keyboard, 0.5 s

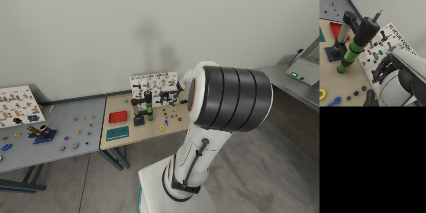R 58 578 568, 1 100 2, -74 -1 67, 19, tips 24 38 155, 24 95 157, 9 61 105, -14 57 94, -30 55 84. Base. Head -23 48. Camera 1521, 0 74 67, 100 0 0

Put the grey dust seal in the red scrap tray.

> a41 r110 s5 q16
